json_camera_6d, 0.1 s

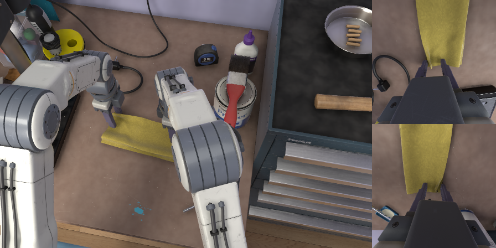R -27 24 998, 1 45 89, 28 -86 43, 35. L -198 -19 1022, 2 45 89, -27 86 -43, 34. Camera 924, -1 -45 -89
{"right": {"position": [-0.027, 0.024, 0.998], "rotation": [-0.961, -0.242, 0.134, 0.277, -0.860, 0.428], "gripper": 0.035}, "left": {"position": [-0.198, -0.019, 1.022], "rotation": [0.962, 0.238, -0.137, -0.274, 0.862, -0.426], "gripper": 0.034}}

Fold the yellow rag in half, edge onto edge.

{"right": {"position": [-0.026, 0.021, 1.000], "rotation": [-0.961, -0.242, 0.134, 0.277, -0.860, 0.428], "gripper": 0.038}, "left": {"position": [-0.196, -0.023, 1.024], "rotation": [0.962, 0.238, -0.137, -0.274, 0.863, -0.424], "gripper": 0.037}}
